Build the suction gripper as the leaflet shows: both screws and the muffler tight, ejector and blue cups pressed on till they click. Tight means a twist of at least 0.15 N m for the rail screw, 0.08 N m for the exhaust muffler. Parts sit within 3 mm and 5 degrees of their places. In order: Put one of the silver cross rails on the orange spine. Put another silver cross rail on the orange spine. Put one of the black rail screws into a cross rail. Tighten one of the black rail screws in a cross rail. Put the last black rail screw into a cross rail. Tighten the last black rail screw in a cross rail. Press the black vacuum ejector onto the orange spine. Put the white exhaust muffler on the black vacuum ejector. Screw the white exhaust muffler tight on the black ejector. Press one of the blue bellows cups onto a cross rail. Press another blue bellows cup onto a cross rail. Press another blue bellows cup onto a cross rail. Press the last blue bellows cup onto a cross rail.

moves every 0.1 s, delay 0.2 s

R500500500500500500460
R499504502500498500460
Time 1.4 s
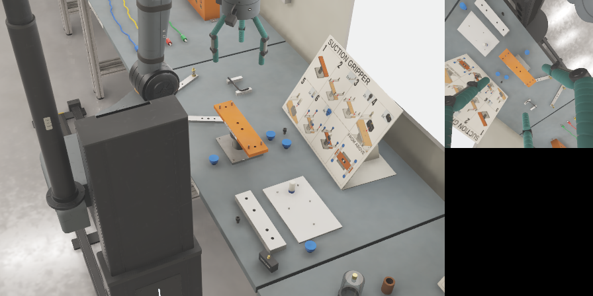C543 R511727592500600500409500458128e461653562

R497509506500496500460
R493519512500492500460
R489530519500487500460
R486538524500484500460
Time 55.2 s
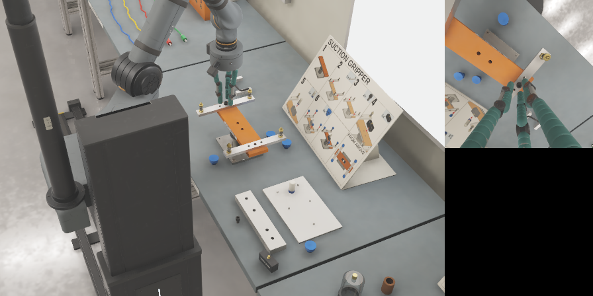C543 R502788621500600500407500463023e476668594

R500500500500442500500
R500501500500443500500
R500502500500442500500
R500503500500443500500
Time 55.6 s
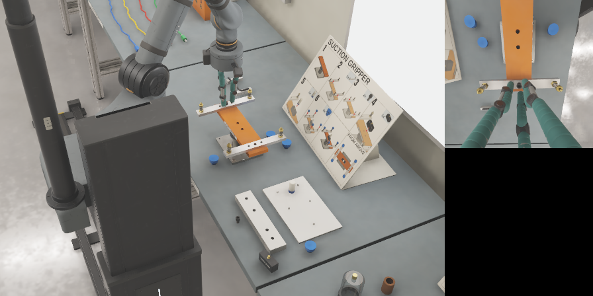C543 R502788621500600500469500405023e478667594

R500503500500456500500
R500501500500479500500
R500500500500495500500
hold
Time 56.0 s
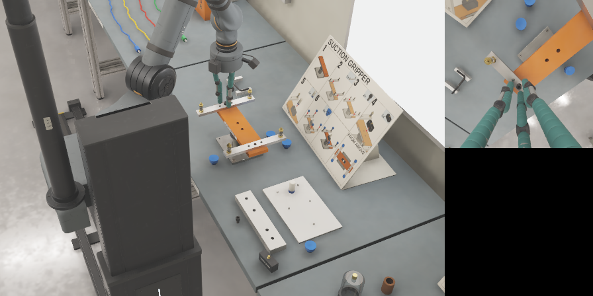C543 R503789621500600500547500412023e481667593

R500500500
R500501500
R500502500
R500502500500500500477
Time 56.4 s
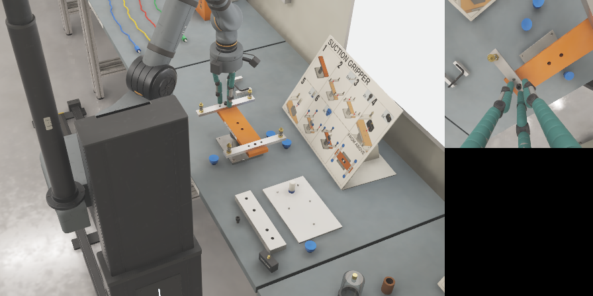C543 R502789621500600500551500414023e481667593

hold
hold
R500501500
hold
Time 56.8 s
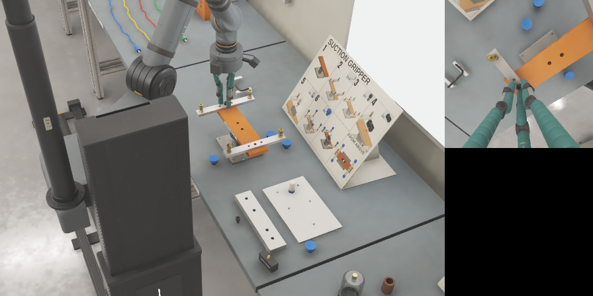C543 R502789621500600500551500414014e481667594

hold
hold
hold
R500501500500513500500
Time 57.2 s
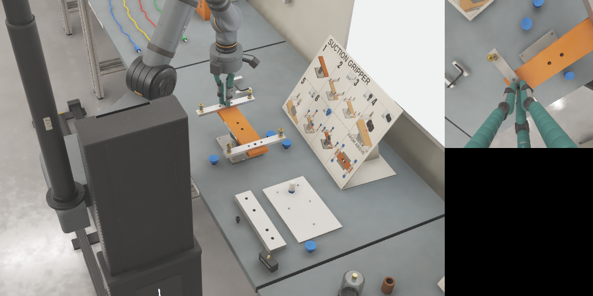C543 R502789621500600500551500414011e481667594

R500501500500537500500
R500501500500552500500
R500501500500557500500
R500501500500558500500
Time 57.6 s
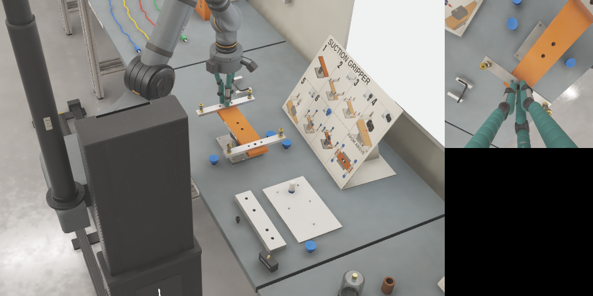C543 R502789621500600500516500401010e481668594

R500501500500558500500
R500501500500557501500
R500501500500557501500
R500501500500558500500
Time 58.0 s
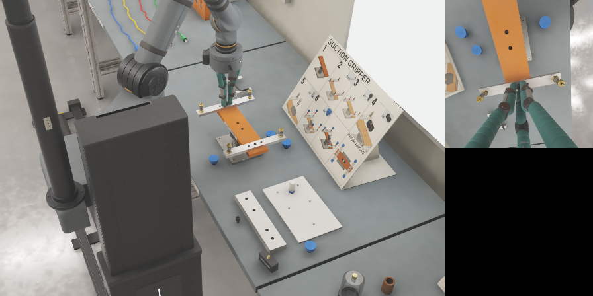C543 R502790621500600500434500425010e478668595

R500501500500558499500
R500501500500558500500
R500501500501557500500
R500501500501558500500
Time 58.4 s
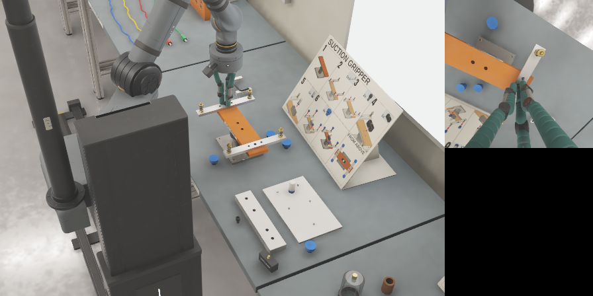C543 R502790621500600499400500502010e477669596

R500501500500558500500
R500501500500557500500
R500501500500558500500
R500501500500558500500
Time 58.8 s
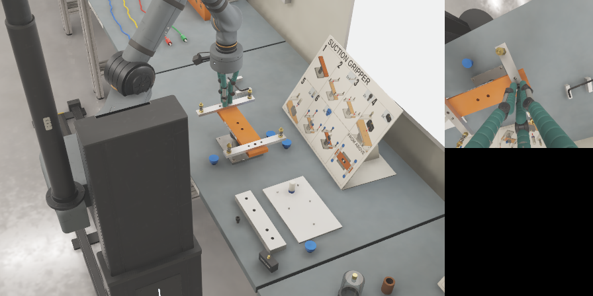C543 R502790621500600500438500579010e475670596

R500501500500558500500
R500501500501558500500
R500501500501557500500
R500501500500558499500
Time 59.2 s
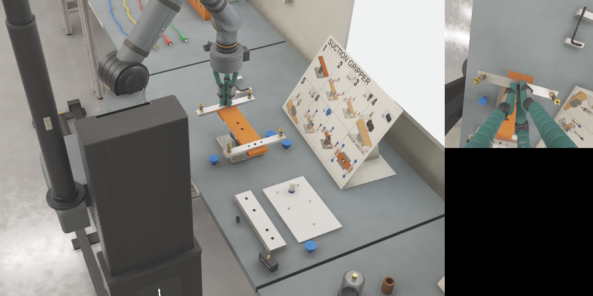C543 R502790621499600500521500598010e473672596

R500501500499558500500
R500501500500557500500
R500501500500557500500
R500501500500558500500
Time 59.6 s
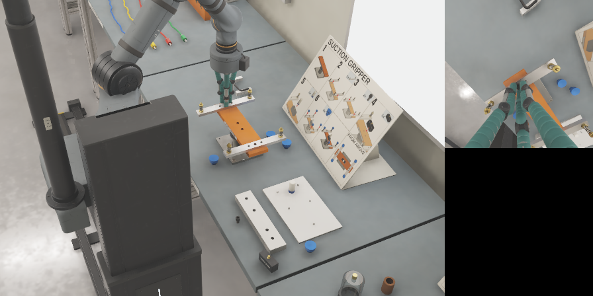C543 R502790621500600500589500545010e471673595

R500501500500557500500
R500501500500558500500
R500501500500558500500
R500502500500544500500
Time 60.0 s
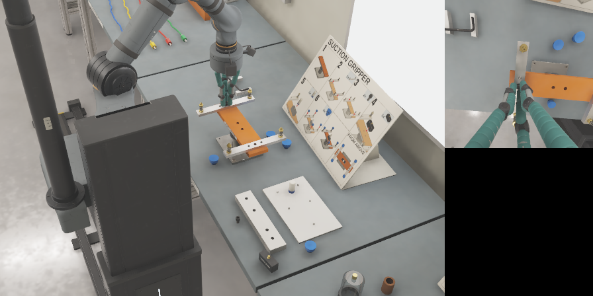C543 R502789621500600500592500461010e469675595

R500502500500520500500
R500502500500505500500
hold
hold
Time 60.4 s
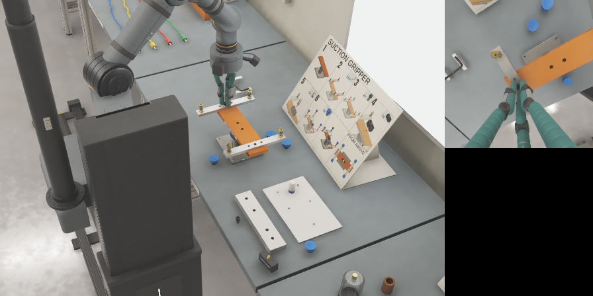C543 R502790621500600500560500420010e468676595

R500502500500499500513
hold
hold
hold
hold
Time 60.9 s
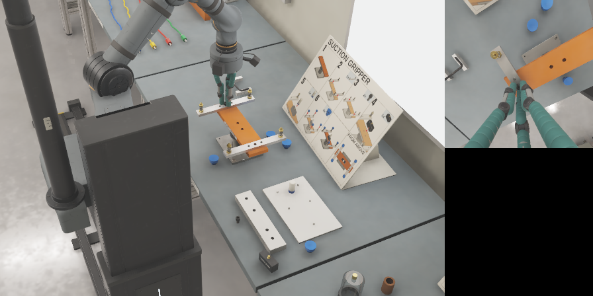C543 R502789621500600500560500420013e468676595

hold
R500500500
R500495500
R500493500500487500500
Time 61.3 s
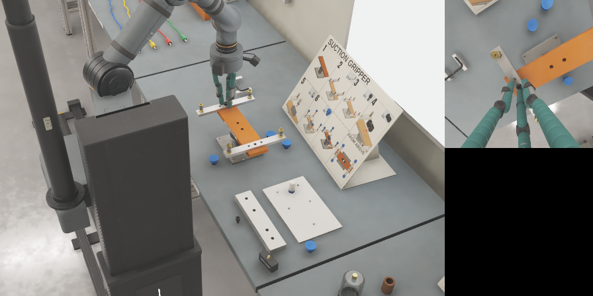C543 R502789621500600500560500420022e468676595

R500496500500464499500
R501499500500449499500
R501500501500445500500
R500500500500445500500
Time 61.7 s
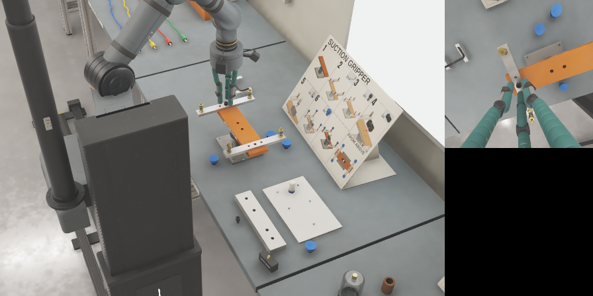C543 R502788621500600500578500438023e467674594

R500500500500444500500
R500500500500444500500
R500500500500444500500
R500500500500445500500
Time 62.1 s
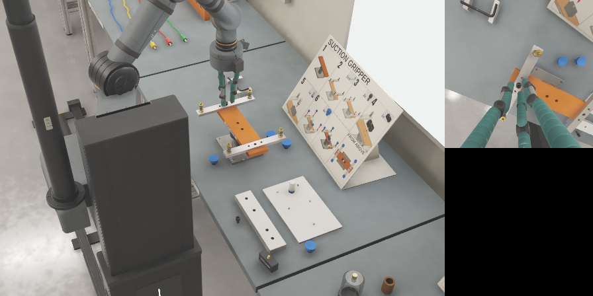C543 R502788621500600500598500518023e469673594

R500500500500445500500
R500500500500444500500
R500500500500444500500
R500500500499444500500
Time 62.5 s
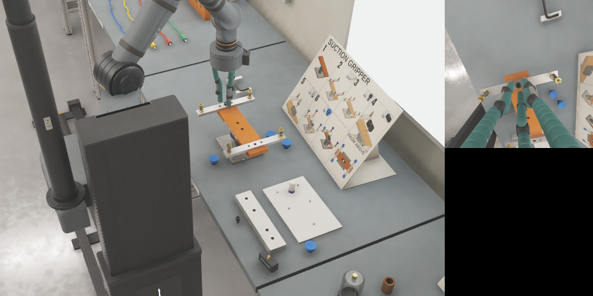C543 R502788621500600500552500586023e470671595

R500500500499444500500
R500500500500445500500
R500500500500444501500
R500500500500444500500
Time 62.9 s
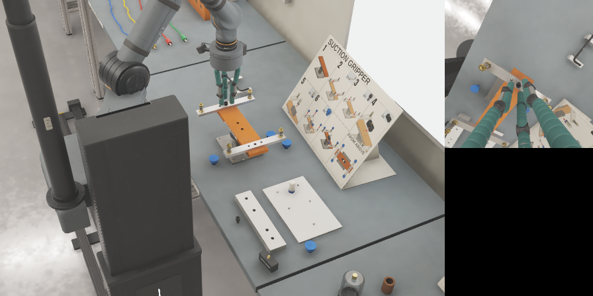C543 R502788621500600500469500595023e472670595

R500501500500444500500
R500501500500444500500
R500501500500445500500
R500502500499444500500
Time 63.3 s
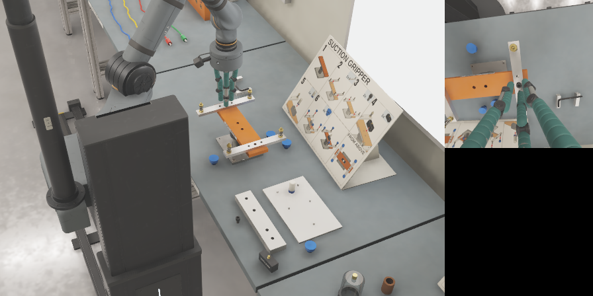C543 R502788621500600500408500539023e474669595

R500503500499444500500
R500503500500458500500
R500501500500480501500
hold
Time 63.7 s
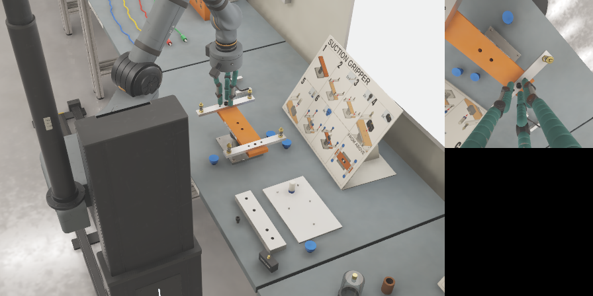C543 R502789621500600500410500456023e476668595

R500500500500500500500
hold
hold
R500501500
